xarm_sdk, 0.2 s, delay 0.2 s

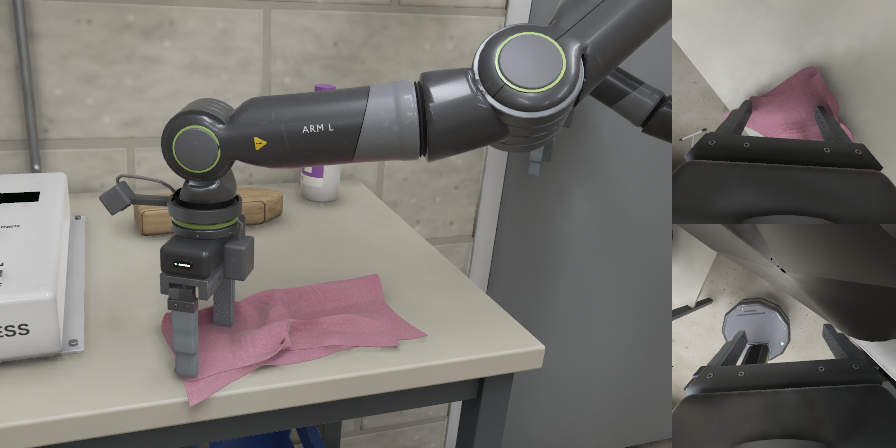R 325 -234 855, 0 0 -100, 0 -100 0, 110. L 500 604 834, 0 1 -100, 27 -96 -1, 91. Camera 130 1099 1207, 39 -84 -37, -89 -44 6
right.set_servo_cartesian([324.7, -233.6, 855.1, 179.9, 0.1, 0.0])
right.set_gripper_position(850)
left.set_servo_cartesian([500.1, 604.1, 834.1, -179.3, 0.0, 15.5])
left.set_gripper_position(707)

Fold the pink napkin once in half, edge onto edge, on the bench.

right.set_servo_cartesian([325.1, -234.1, 854.8, 179.9, 0.1, 0.0])
left.set_servo_cartesian([521.3, 558.3, 831.0, -179.4, 0.1, 15.5])
left.set_gripper_position(710)
